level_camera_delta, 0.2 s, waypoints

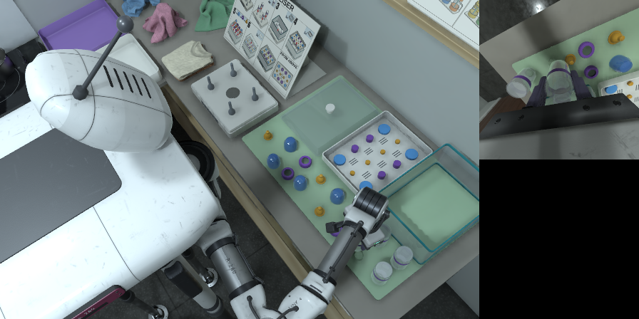R 184 1137 388, 1 100 0, -42 1 91, 45. Base. Camera 1261, -11 86 50, 99 12 0

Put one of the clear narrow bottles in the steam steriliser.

R460460590500500500490 B500500500
